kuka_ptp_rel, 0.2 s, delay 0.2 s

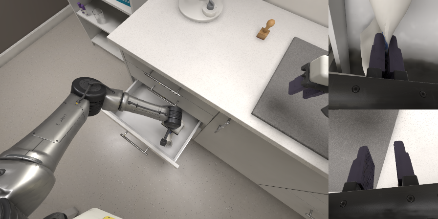R joints 100 54 -94 105 -84 86 -133, 527 -270 1049, 8 9 -99, -6 99 8, 30. L joints 58 19 -107 88 59 -63 63, 416 42 636, -1 -3 -100, 30 95 -3, 3. Torso joints 302. Base. Camera 213 17 1425, 34 12 -93, 32 -95 0

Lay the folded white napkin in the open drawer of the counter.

R: PTP_REL {A1 0.00, A2 -0.06, A3 0.01, A4 -0.06, A5 0.00, A6 -0.02, A7 0.00}
L: PTP_REL {A1 -1.30, A2 3.04, A3 1.49, A4 -3.23, A5 4.64, A6 4.56, A7 -8.35}
L: GRIP(0.0)
